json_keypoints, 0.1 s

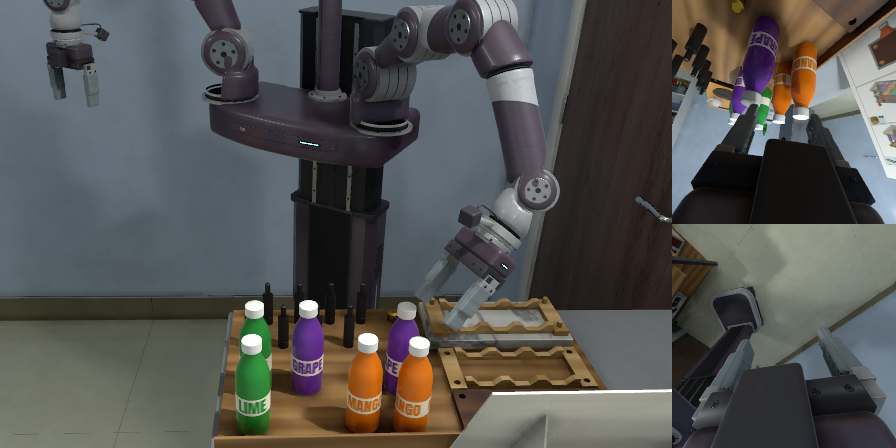R 214 -511 317, 0 0 -100, 0 -100 0, 94. L 444 465 201, 53 -40 -75, 61 79 1, 71. Base. Camera 1273 692 752, -80 -40 -44, -46 89 4
{"right": {"points": [213.8, -511.6, 437.3, 213.6, -454.4, 317.4, 213.6, -568.4, 317.2]}, "left": {"points": [380.5, 512.6, 291.1, 471.7, 500.7, 201.6, 415.8, 428.9, 200.5]}, "base": [0.0, 0.0, 0.000]}

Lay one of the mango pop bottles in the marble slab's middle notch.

{"right": {"points": [213.8, -511.3, 437.3, 213.8, -454.2, 317.4, 213.7, -568.2, 317.3]}, "left": {"points": [377.6, 533.2, 274.4, 473.0, 529.4, 188.6, 426.2, 451.3, 188.5]}}
